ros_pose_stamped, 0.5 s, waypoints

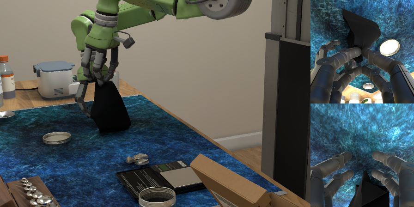R 374 -334 29, -1 24 -97, -100 6 2, 33, tips 18 -25 146, 18 25 146, -18 25 146, -18 -24 146. L 393 -238 155, 14 -19 -97, 80 60 0, 0, tips 18 5 147, 18 -10 147, -18 -5 147, -18 5 147. Camera 707 982 439, -35 -90 -28, -93 37 -2
right_pose: {position: {x: 0.3739, y: -0.3341, z: 0.0295}, orientation: {x: -0.679, y: 0.725, z: 0.089, w: 0.080}}
right_gripper: {position: 0.0334}
right_thumb: {thumb_x: 0.0184, thumb_y: -0.0248, thumb_z: 0.1464}
right_index: {index_x: 0.0184, index_y: 0.0246, index_z: 0.1461}
right_middle: {middle_x: -0.0184, middle_y: 0.0247, middle_z: 0.1461}
right_ring: {ring_x: -0.0184, ring_y: -0.0242, ring_z: 0.1461}
left_pose: {position: {x: 0.3935, y: -0.2376, z: 0.1547}, orientation: {x: 0.444, y: 0.888, z: -0.054, w: 0.108}}
left_gripper: {position: 0.0000}
left_thumb: {thumb_x: 0.0179, thumb_y: 0.0054, thumb_z: 0.1474}
left_index: {index_x: 0.0184, index_y: -0.0098, index_z: 0.1466}
left_middle: {middle_x: -0.0184, middle_y: -0.0049, middle_z: 0.1473}
left_ring: {ring_x: -0.0184, ring_y: 0.0051, ring_z: 0.1473}

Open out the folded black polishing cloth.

right_pose: {position: {x: 0.3751, y: -0.3014, z: 0.0250}, orientation: {x: -0.683, y: 0.720, z: 0.091, w: 0.081}}
right_gripper: {position: 0.0359}
right_thumb: {thumb_x: 0.0184, thumb_y: -0.0259, thumb_z: 0.1467}
right_index: {index_x: 0.0184, index_y: 0.0262, index_z: 0.1464}
right_middle: {middle_x: -0.0184, middle_y: 0.0262, middle_z: 0.1464}
right_ring: {ring_x: -0.0184, ring_y: -0.0257, ring_z: 0.1464}
left_pose: {position: {x: 0.3933, y: -0.2374, z: 0.1549}, orientation: {x: 0.444, y: 0.888, z: -0.054, w: 0.108}}
left_thumb: {thumb_x: 0.0184, thumb_y: -0.0135, thumb_z: 0.1374}
left_index: {index_x: 0.0184, index_y: 0.0156, index_z: 0.1339}
left_middle: {middle_x: -0.0184, middle_y: 0.0204, middle_z: 0.1326}
left_ring: {ring_x: -0.0184, ring_y: -0.0205, ring_z: 0.1325}
